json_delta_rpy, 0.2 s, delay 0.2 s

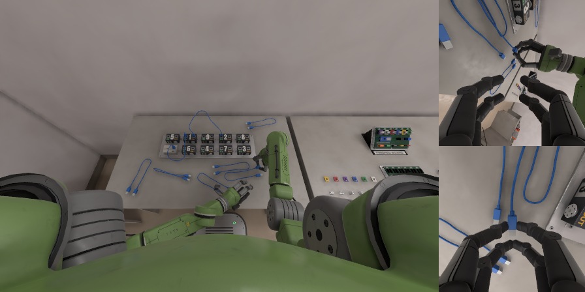R 419 -249 53, -7 3 -100, 94 34 -6, 8, tips 19 -11 145, 18 13 145, -18 6 145, -18 -3 146. L 267 -129 136, 50 -73 -46, 43 -25 87, 27, tips 19 21 146, 18 -21 147, -18 -22 147, -18 21 147. Base. Head 0 60. Camera 97 0 849, 50 0 -87, 0 -100 0

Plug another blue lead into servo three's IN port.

{"right": {"position": {"x": -18.8, "y": 4.1, "z": 7.6}, "rotation": {"roll": 5.3, "pitch": 3.7, "yaw": 9.1}, "grip": 0.00}, "left": {"position": {"x": 0.2, "y": -2.7, "z": -0.5}}}
